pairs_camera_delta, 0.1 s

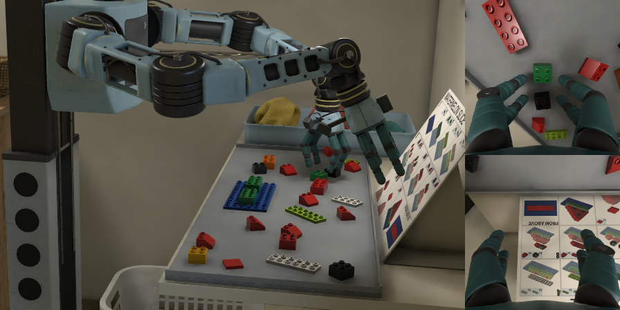R 291 17 1453, 45 88 16, 13 -25 96, 112, tips 19 -66 131, 19 66 131, -19 66 131, -19 -66 131. L 227 19 1921, -3 97 26, -76 -19 62, 46, tips 18 31 132, 19 -31 131, -19 -32 131, -19 31 131. Base. Camera 559, 3 -97 -26

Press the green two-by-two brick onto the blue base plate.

R: position x=+0 y=+0 z=+0 rotation rx=+0.1 ry=+0.0 rz=+0.0 thumb thumb_x=+0 thumb_y=+0 thumb_z=+0 index index_x=+0 index_y=+0 index_z=+0 middle middle_x=+0 middle_y=+0 middle_z=+0 ring ring_x=+0 ring_y=+0 ring_z=+0 | L: position x=+0 y=+12 z=+3 grip=+1 thumb thumb_x=+0 thumb_y=+0 thumb_z=+0 index index_x=+0 index_y=+0 index_z=+0 middle middle_x=+0 middle_y=+0 middle_z=+0 ring ring_x=+0 ring_y=+0 ring_z=+1 | base forward=+0 left=+0 turn_left=+0.0
